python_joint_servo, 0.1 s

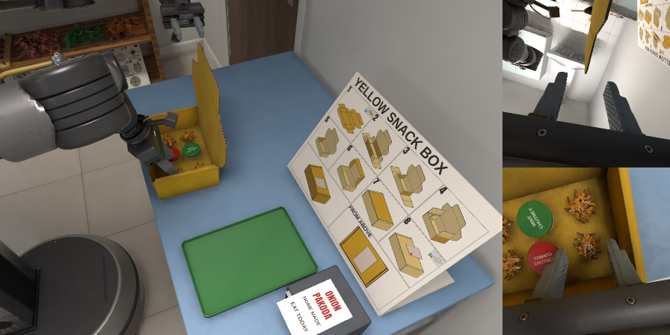R joints 102 5 -117 108 -66 -18 12, 527 -64 865, 38 0 -93, 0 -100 0, 47. L joints 71 37 -59 62 -52 59 48, 651 175 1061, 1 -100 0, 100 1 -9, 45. Torso joints 689. Base. Camera 543 -664 1528, 20 61 -77, 95 -31 0
right.servo_j([1.789, 0.093, -2.043, 1.894, -1.152, -0.310, 0.202])
right.gripper.move(0.047)
left.servo_j([1.240, 0.651, -1.035, 1.074, -0.903, 1.030, 0.844])
left.gripper.move(0.045)
torso.move(0.689)
base.move(0.000, 0.000, 0.000)

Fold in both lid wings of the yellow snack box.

right.servo_j([1.872, 0.159, -1.991, 1.956, -1.168, -0.232, 0.144])
left.servo_j([1.242, 0.649, -1.037, 1.072, -0.903, 1.029, 0.844])
